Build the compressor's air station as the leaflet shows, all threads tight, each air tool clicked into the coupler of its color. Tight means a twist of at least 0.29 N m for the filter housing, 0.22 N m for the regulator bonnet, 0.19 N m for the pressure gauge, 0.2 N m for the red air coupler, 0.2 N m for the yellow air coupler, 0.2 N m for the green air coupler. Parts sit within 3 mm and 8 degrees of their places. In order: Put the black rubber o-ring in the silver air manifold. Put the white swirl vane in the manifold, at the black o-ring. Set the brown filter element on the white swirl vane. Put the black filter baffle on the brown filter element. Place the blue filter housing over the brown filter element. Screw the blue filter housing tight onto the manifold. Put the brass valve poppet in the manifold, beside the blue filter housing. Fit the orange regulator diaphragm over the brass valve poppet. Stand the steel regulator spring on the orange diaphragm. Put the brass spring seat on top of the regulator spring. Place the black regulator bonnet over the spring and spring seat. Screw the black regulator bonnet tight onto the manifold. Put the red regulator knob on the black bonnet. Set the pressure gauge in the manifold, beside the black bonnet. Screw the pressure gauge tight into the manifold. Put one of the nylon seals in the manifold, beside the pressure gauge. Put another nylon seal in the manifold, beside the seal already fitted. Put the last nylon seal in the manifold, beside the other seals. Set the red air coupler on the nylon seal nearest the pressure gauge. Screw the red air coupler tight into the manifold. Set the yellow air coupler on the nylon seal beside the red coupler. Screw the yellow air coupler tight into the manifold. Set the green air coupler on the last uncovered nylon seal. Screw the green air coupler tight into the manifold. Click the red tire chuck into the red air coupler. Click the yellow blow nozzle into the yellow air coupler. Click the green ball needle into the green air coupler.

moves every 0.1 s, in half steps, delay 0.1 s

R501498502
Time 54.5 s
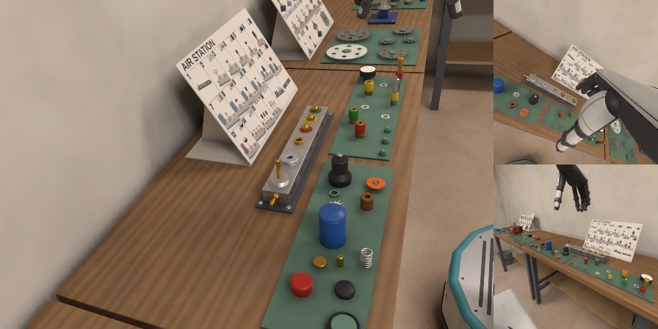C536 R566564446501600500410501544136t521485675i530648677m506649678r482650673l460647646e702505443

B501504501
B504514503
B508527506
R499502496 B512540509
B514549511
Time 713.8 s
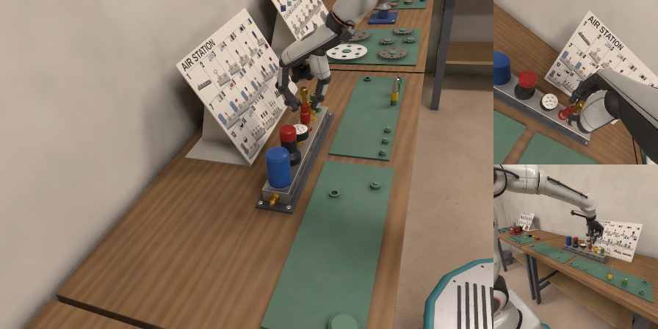C536 R518622474501600499407501536027t521542677i534591678m509591678r486557589l469556580e638550411

Rr500500503l501500502
R502494500l500500502
R502484500l500500502
R502470500l500499502
R500458500l501499501
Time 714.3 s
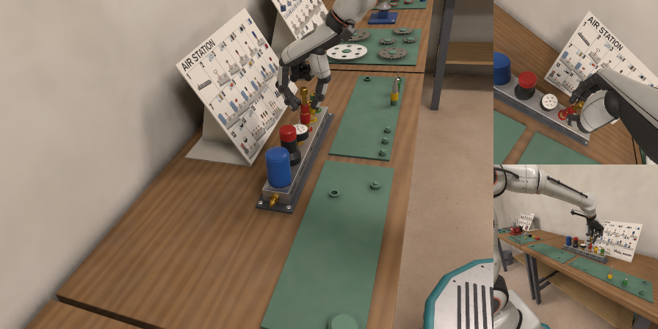C536 R518621474501600499407501536027t521542677i534591678m509591678r486557594l469556583e638550411

R502448500
R502444500
R502446500
R502460500
R502476500
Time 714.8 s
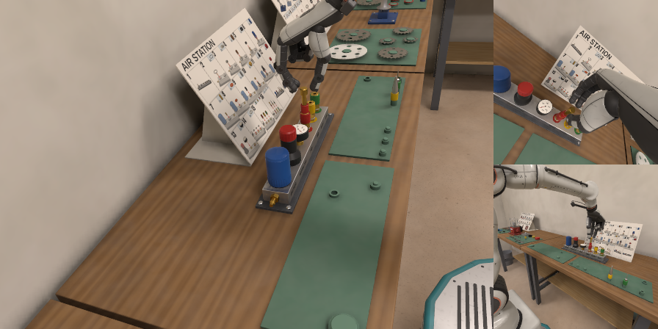C536 R518608474501600500407501536027t521542677i534591678m509591678r486557594l470555584e638550411

hold
hold
hold
R505484503t500495500i500504500m500505500
R512472507
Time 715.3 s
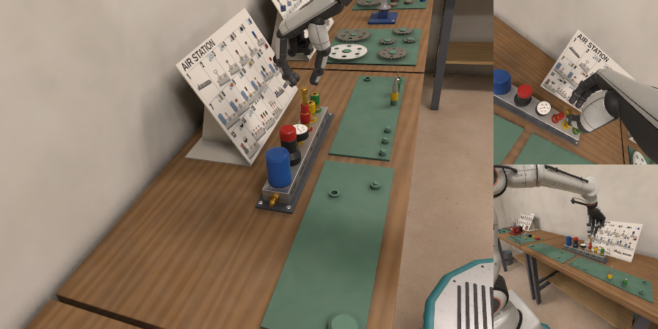C536 R518605474501600499407501536027t521542677i534591678m509591678r486557594l470555584e638550411

R531480517
R552498527
R570512534
R584518541
R594522547
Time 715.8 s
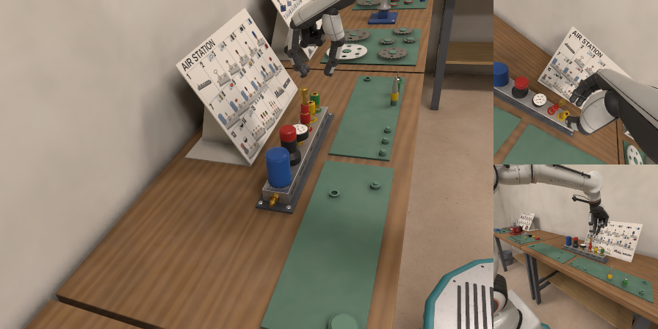C536 R528603479501600500407501536036t521537677i534595678m509595678r486557594l470555584e643549409

R596524549
R596526549501502498500
R597526551
R599526552
R597526551
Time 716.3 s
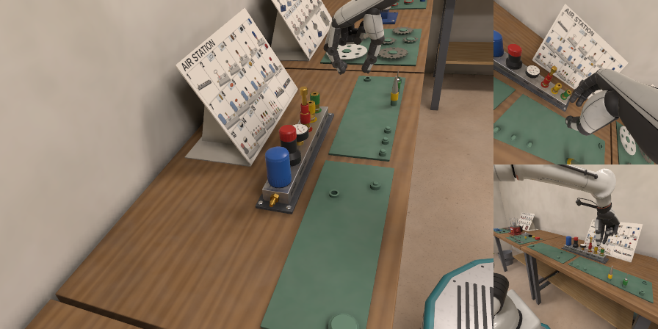C536 R554609492500600500407500537036t521537677i534595678m509595678r486557594l470555584e651548404

R592524548
R590522548
R576520541
R558518529
R537522518
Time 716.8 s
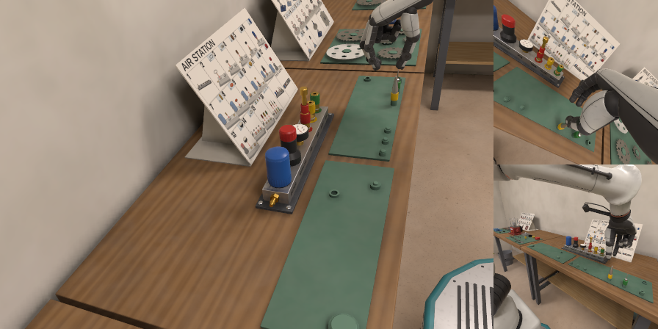C536 R578616506500600500407500537036t521537677i534595678m509595678r486557594l470555584e652548403

R518524508
R507516502
hold
R500500500
hold
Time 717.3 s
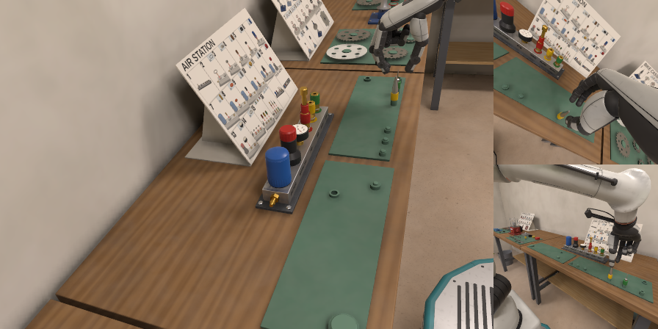C536 R583620508501600500407501537036t521537677i534595678m509595678r486557594l470555584e652548404

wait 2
R500498498
R499498496
hold
R500500498
R500500500
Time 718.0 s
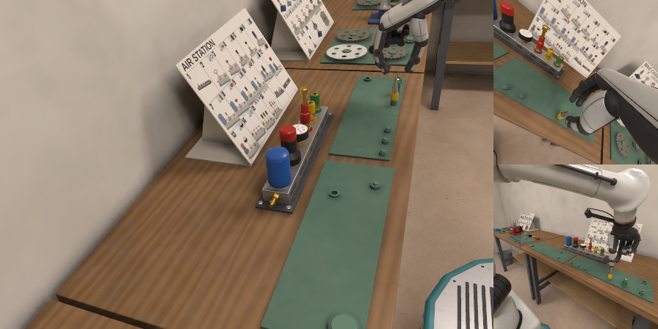C536 R583621508501600500407501537036t521537677i534595678m509595678r486557594l470555584e652548404

hold
R500508500
R500522500
R500540498
R500552500
R501560498
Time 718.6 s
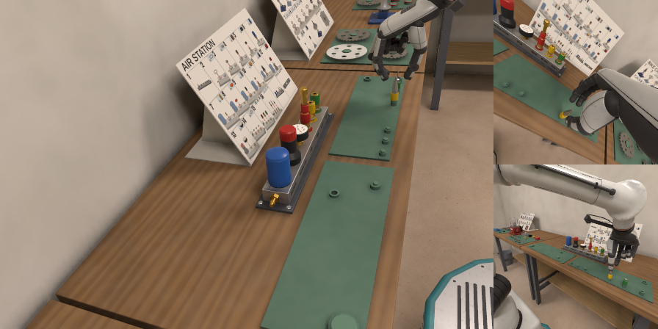C536 R583627508501600500407501537036t521537677i534595678m509595678r486557594l470555584e651548404

R501558498
R500546500
R500532500
R501518498
R502506500500500500500
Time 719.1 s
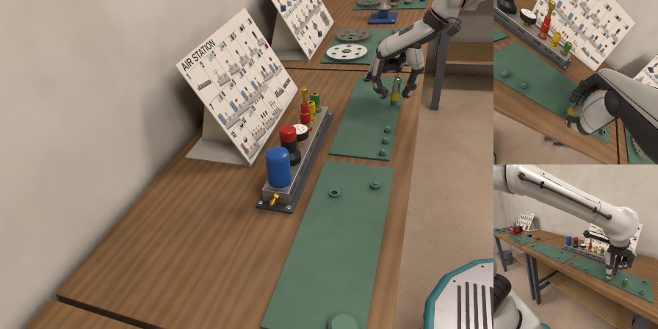C536 R583640508501600500407501537036t521537677i534595678m509595678r486557594l470555584e650549407

hold
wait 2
Rt501507500i500496501m500495500
hold
Rt500506500i500495500m500494500
Rt500505500i500493500m500494500
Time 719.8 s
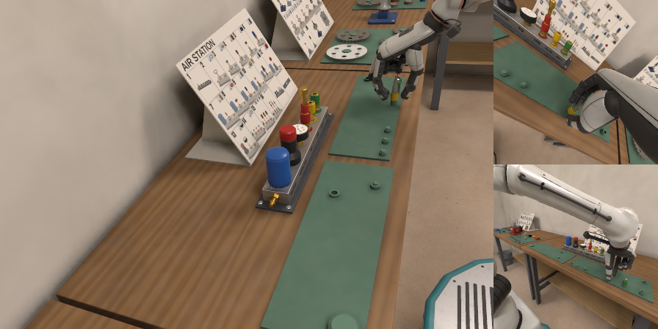C536 R583640508501600500407501537028t522542677i534592679m509592678r486557594l470555584e650549407

Rt500504500i500493500m500494500
Rt500505500i499494500m500494500
Rt500505500i499493500m500494500
Rt500505500i500493500m500494500
Rt500503499i500497499m500498499
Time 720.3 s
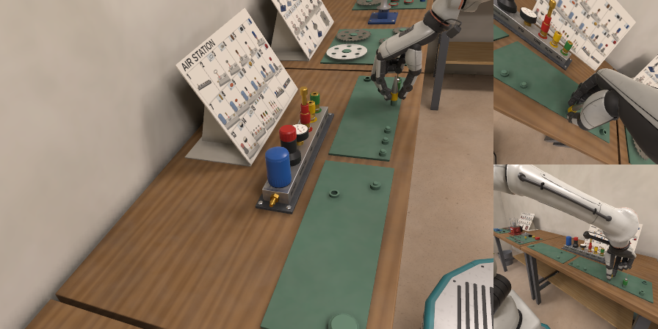C536 R583640508501600500407501537013t522548677i534583679m509583679r486557594l470555584e650549407

Rt500509497i499497498m499497498r500500498l500501498
Rt501515495i498495497m499495496r500500496l501500496
Rt501516495i498493497m499493497r500500496l501501496
Ri499491497m500492497r500500496l501501496
Rr500500496l501501496
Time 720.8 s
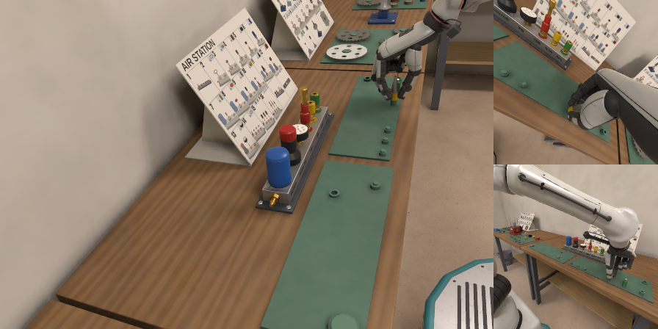C536 R583640508501600500407501537010t521550676i534582678m509582678r486557590l470556581e650549407

Rr500500496
Ri498493498r500501496l500501497
Rr499501496l500501497
hold
Rr499501497l500501497
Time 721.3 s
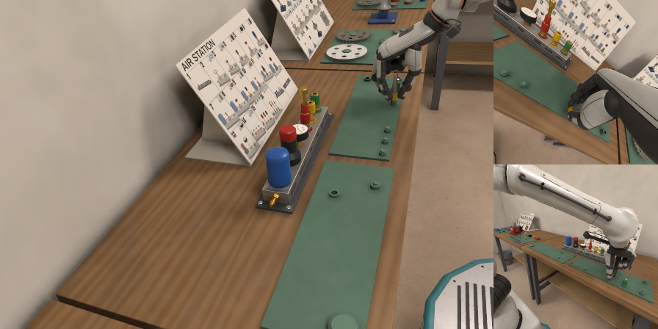C536 R583640508501600500407501537010t521550676i534581678m509582678r486557584l470558575e650549407

hold
R500492498
R500480500t502515495r500502498l500501499
R500468500
R502462500
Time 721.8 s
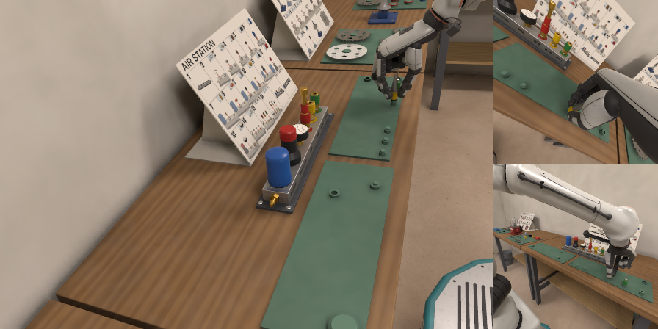C536 R583638508501600500407501537010t522551676i534581678m509582678r486559581l469559573e650548407

R501470498i498492497r500502499
hold
hold
hold
R500498500
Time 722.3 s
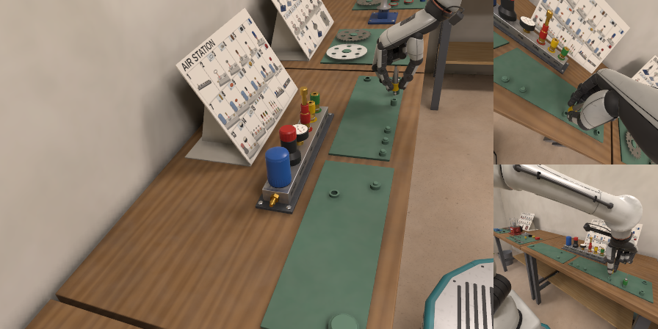C536 R583633508501600500407501537009t522551676i534581678m509582678r486561579l469560572e651548405

R496492499
R490484494
R477480489
R461480485
R443478477
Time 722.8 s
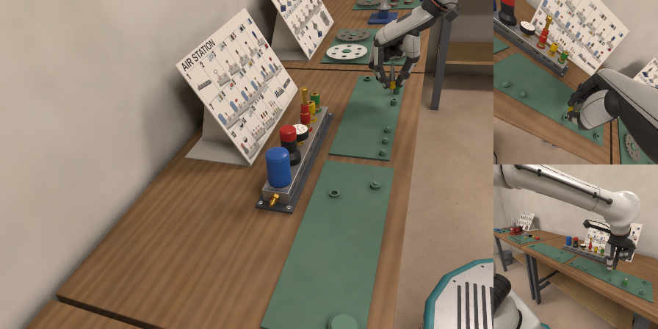C536 R580630506501600500407501537009t522551676i534581678m509582678r486561579l469560572e651548405

R425474471
R414472467500498502500
R409472464
R411472466
R407472465
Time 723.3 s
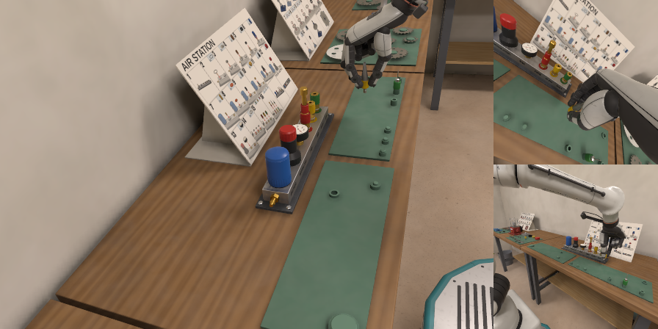C536 R558623498502600500407502536009t522551676i534581678m509582678r486561579l469560572e649548406

R410472466
R412472468
R414472467
R418474468
R431482471
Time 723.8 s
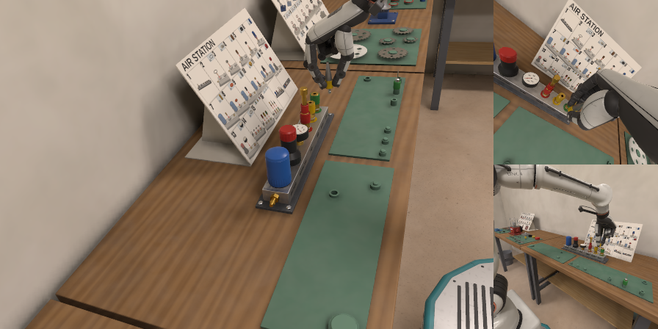C536 R533616489502600500407502536009t522551676i534581678m509582678r486561579l469560572e642549411

R443494477
R464508486t500514496m499492496
R484520494
R498522499
R502510500
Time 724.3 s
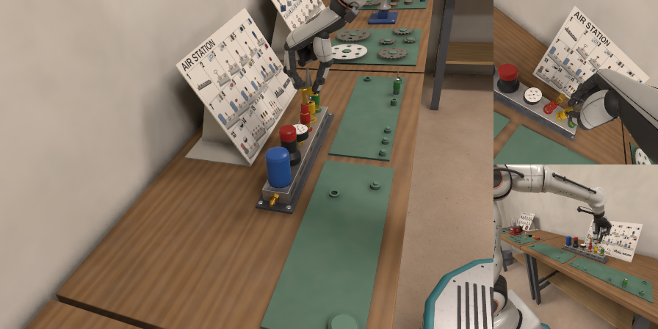C536 R522618485502600500407502536009t522550676i534580678m508582678r486561579l469560572e636551414

hold
hold
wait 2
R504498499
hold
hold
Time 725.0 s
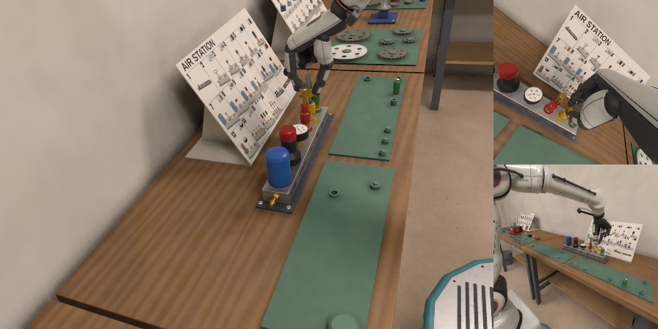C536 R522618485501600500407501536009t522550676i534580678m508582678r486561579l469560572e637551414

hold
R502502500
R502504500
R502506500
R502506500
R502504500
